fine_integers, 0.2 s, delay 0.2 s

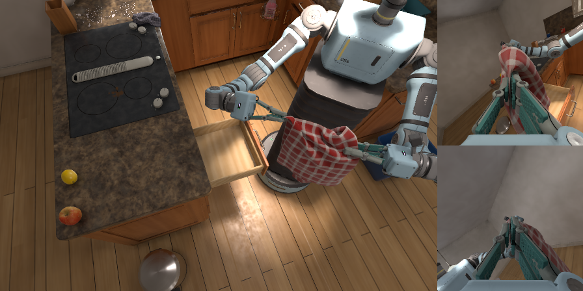R 510 -173 1397, 8 95 29, 73 14 -67, 2. L 503 42 1363, 12 -98 -14, -91 -5 -42, 3. Camera 923 -159 1970, -39 -20 -90, -45 89 0
51004,-17285,139667,-12333,-4583,-7465,176,50301,4221,136293,11638,-16103,15104,331

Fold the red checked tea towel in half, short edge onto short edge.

50949,-17391,139288,-11977,-3716,-7007,1,50279,4233,136310,11650,-16093,15106,0
